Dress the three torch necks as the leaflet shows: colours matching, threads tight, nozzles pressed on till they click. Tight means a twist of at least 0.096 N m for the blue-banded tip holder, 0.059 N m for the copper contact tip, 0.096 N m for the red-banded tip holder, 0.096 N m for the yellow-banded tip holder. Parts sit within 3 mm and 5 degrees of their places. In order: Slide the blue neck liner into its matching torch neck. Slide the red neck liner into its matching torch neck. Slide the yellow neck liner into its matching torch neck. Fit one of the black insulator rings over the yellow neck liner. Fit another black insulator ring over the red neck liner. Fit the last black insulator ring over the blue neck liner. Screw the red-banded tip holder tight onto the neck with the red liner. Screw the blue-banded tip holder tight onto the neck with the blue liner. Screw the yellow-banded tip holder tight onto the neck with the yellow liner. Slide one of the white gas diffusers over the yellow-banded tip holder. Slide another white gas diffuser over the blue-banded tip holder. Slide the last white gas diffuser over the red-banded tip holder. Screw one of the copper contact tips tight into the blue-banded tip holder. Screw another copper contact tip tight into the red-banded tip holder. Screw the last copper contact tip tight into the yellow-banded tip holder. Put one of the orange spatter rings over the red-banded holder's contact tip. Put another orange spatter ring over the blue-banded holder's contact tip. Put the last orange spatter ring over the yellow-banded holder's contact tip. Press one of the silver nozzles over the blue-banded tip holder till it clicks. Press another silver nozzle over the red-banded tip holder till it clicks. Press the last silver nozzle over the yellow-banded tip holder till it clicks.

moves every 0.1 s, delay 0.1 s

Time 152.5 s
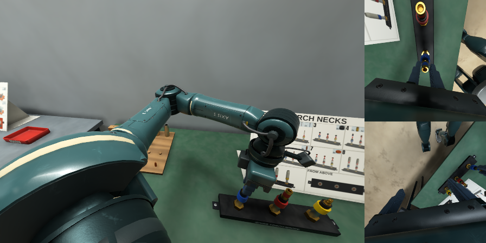C531 R584540240501600500435500576110e617521182 L550591307500600500468500405023e491542353 E550532

L500500500499444500500e499496500
L500500500500443500500
L500500500501443500500
L500500500500444500500
L500500500500444499500
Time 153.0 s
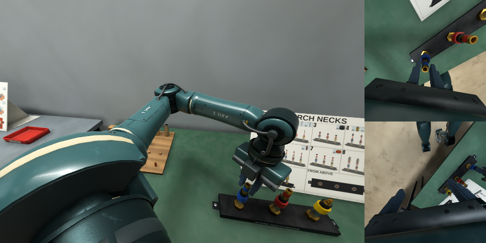C531 R584540240501600500435500576110e617521182 L550590307500600500564500424023e491541353 E550532

L500500500500443499500e500494499
L500500500500443500500
L500500500500444500500
L500500500500444500500
L500500500500455500500
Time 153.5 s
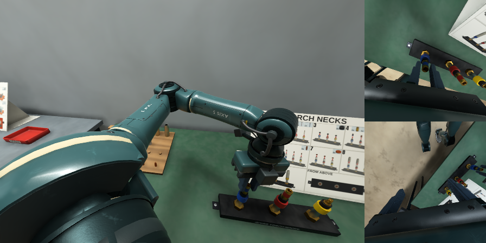C531 R584540240501600500435500576110e617521182 L550591307500600500599500515023e490539353 E550532

L500500500500477500500
hold
hold
L500500500500501500484
hold
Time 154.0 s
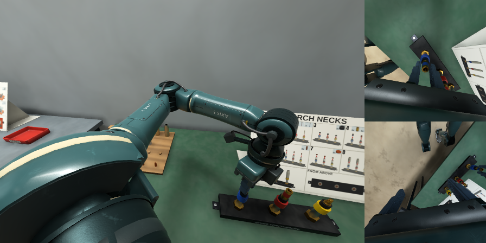C531 R584540240501600500435500576110e617521182 L550591307500600500585500553023e491539353 E550532

hold
hold
hold
hold
L500500500500523500500
L500500500500545500500
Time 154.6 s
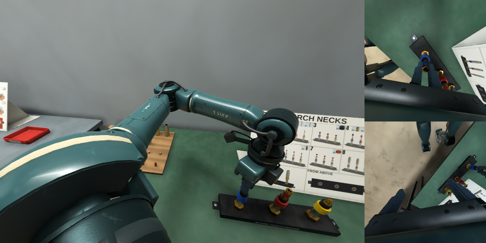C531 R584540240501600500435500576110e617521182 L550591307500600500586500550015e491539353 E550532

L500500500500555500500e501500499
L500500500500556500500
L500500500500557501500
L500500500500557501500
L500500500500556500500
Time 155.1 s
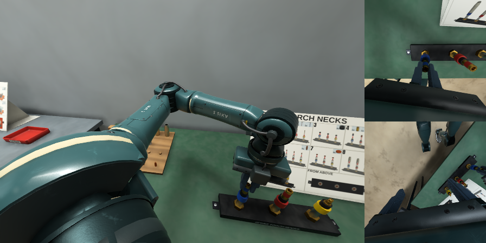C531 R584540240501600500435500576110e617521182 L550590307500600500589500454015e491540353 E550532

L500500500500556500500
L500500500500557501500
L500500500500557501500
L500500500500557500500e501498499
L500500500500557500500
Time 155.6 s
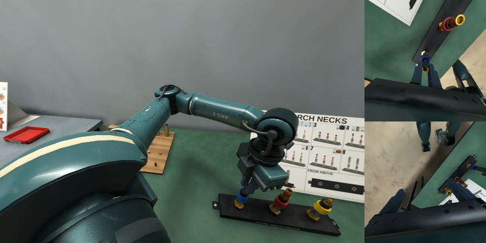C531 R584540240501600500435500576110e617521182 L550590307500600500508500400015e491542353 E550532

L500500500500557500500
L500500500500556500500
L500500500500557500500
L500500500500556500500
L500500499501557500500
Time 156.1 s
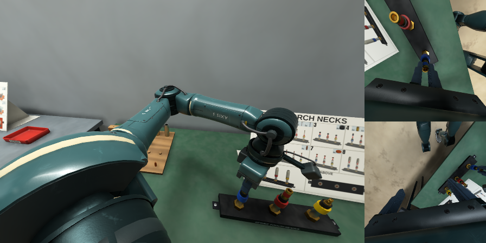C531 R584540240501600500435500576110e617521182 L550590307500600500413500450015e491543353 E550532

L500500499501556500500
L500500499500557500500
L500500499500557501500e499499501
L500500499500557501500
L500500499500557501500
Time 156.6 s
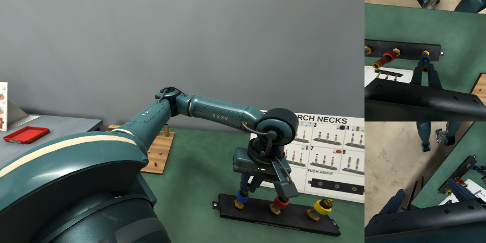C531 R584540240501600500435500576110e617521182 L550591307500600500408500538015e491544353 E550532

L500500499500557501500
L500500499500556501500
L500500499500556501500
L500500499500557500500
L500500500500557500500
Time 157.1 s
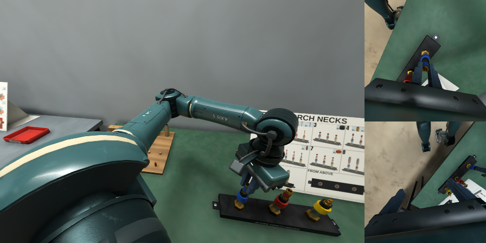C531 R584540240501600500435500576110e617521182 L550591307500600500485500599015e491545353 E550532

L500500500500552501514e501498500
L500500500501534500508
hold
L500500500500502500500
hold
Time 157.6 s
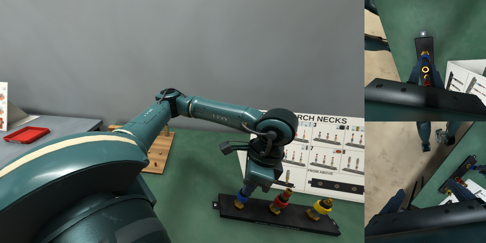C531 R584540240501600500435500576110e617521182 L550591307501600500544500590023e491545353 E550532

hold
L500500500500477500500
L500499500500455500500
L500499500500445500500
L500500500500444499500
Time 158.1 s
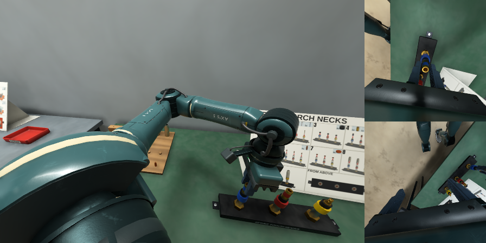C531 R584540240501600500435500576110e617521182 L550590307500600500504500600023e491545353 E550532

L500500500500443499500
L500500500500443500500e498496501
L500500500500443500500
L500500500500444500500
L500500500500444499500
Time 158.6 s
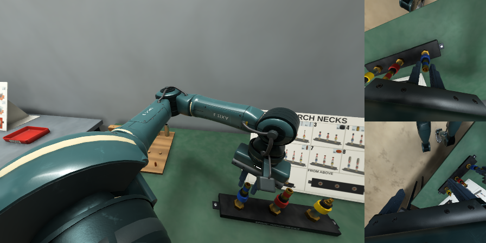C531 R584540240501600500435500576110e617521183 L550590307500600500412500547023e491543353 E550532

L500500500500444499500
L500500500499444500500e499495500
L500500500499443500500
L500500500500443500500
L499500500500443499500
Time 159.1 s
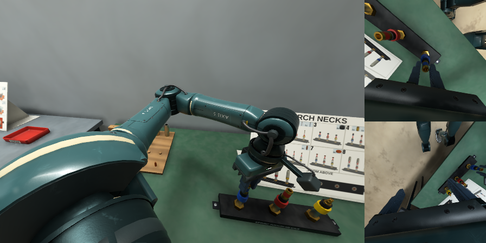C531 R584540240501600500435500576110e617521183 L550590307500600500409500458023e491542353 E550532

L500500500500443499500
L500500500500444500500
L500500500500444500500
L500500500500443500500
L500500500500443500500e498495501
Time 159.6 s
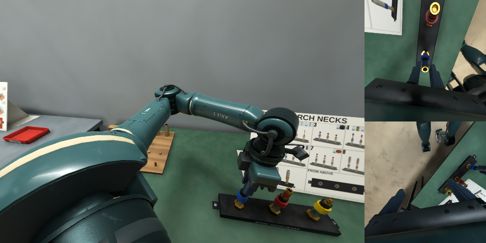C531 R584540240501600500435500576110e617521183 L550590307500600500488500401023e491542353 E550532

L500500500500443500500
L500500500500444500500
L500500500500444500500
L500500500500443500500
L500500500500444500500
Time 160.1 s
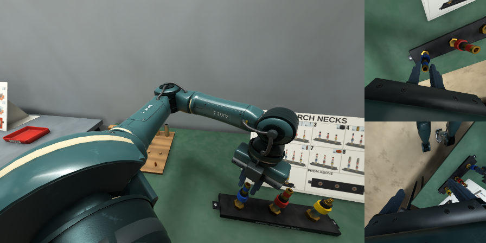C531 R584540240501600500435500576110e617521183 L550590307500600500579500438023e491540353 E550532

L500500500500444500500e499494500
L500500500500443500500
L500500500500443500500
L500500500500448500500
L500500500500466500500
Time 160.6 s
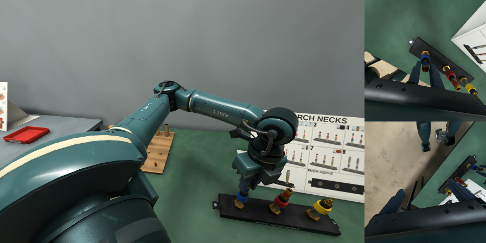C531 R584540240501600500435500576110e617521183 L550590307500600500594500534023e490538353 E550532

hold
L500500500500498500500
L500500500500500500484
hold
hold
